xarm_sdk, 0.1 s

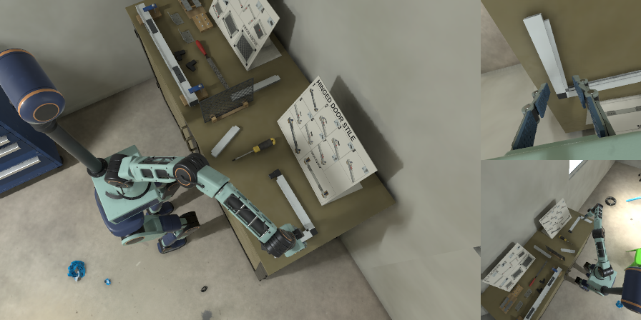R 509 -523 51, 41 0 -91, -2 100 -1, 51. Base. Camera 234 -600 1355, 16 33 -93, 88 -47 -1
arm.set_servo_cartesian([508.7, -522.8, 51.2, -179.7, 24.3, -178.8])
arm.set_gripper_position(313)
base.move(0.0, 0.0, 0.0)

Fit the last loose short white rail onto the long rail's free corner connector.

arm.set_servo_cartesian([501.8, -484.7, 77.5, -178.4, 22.8, -177.0])
arm.set_gripper_position(333)
base.move(0.1, 0.0, 0.0)
